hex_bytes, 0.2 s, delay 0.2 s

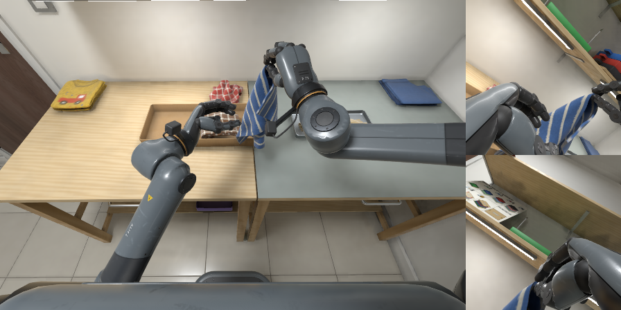R 92 263 449, -22 50 84, -13 -86 48, 0, tips 18 45 121, 25 60 125, 6 60 126, -14 43 57. L -1 357 379, 95 18 26, 26 0 -97, 34, tips 17 -22 124, 26 -72 125, 6 -72 125, -13 -40 67. Base. Head 0 54. Camera 635, 0 81 58, 100 0 0

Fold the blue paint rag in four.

800800800800800800FFF80080080080080080080080080080080080081782188E8578007EFA55800800800800800800800800800800800800800800800800800
